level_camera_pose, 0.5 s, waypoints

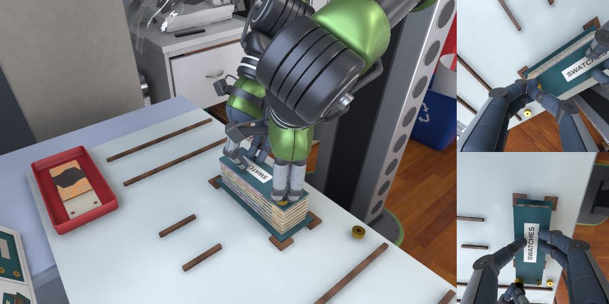R 28 352 452, 0 100 0, 69 0 72, 17, tips 0 -18 145, 12 16 146, -12 17 146. L 73 342 352, -1 100 0, 6 0 100, 0, tips 0 -1 142, 12 0 144, -12 1 144. Base. Camera 446, -2 60 80, 100 3 0
R507588363500600500569500572017t500500500i500500500m500500500 L518586338499600500506500600000t500500500i500500500m500500500 B500500500

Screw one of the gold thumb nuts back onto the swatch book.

R507589363500600500569500572017 L518586338499600501505499600000t500498500i500502500m500502500
